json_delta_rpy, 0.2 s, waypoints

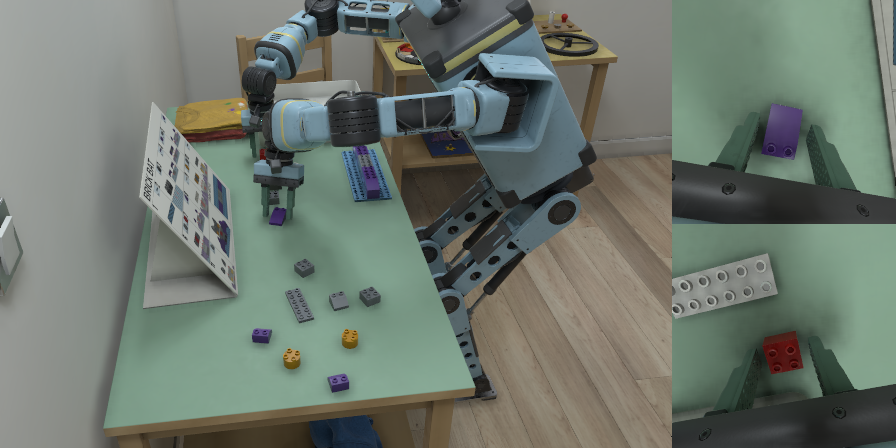R 574 -164 19, 0 1 -100, 100 1 0, 49. L 553 151 21, 11 29 -95, 93 -36 -1, 48. Base. Camera 559 1457 893, -9 -81 -57, -99 12 -1

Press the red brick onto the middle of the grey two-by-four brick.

{"right": {"position": {"x": 0.3, "y": 0.0, "z": -2.1}, "rotation": {"roll": 0.0, "pitch": 0.1, "yaw": 0.0}}, "left": {"position": {"x": 0.0, "y": 0.1, "z": -2.0}, "rotation": {"roll": 0.0, "pitch": -0.1, "yaw": -0.1}}, "base": {"forward": 0.0, "left": 0.1, "turn_left": 0.0}}
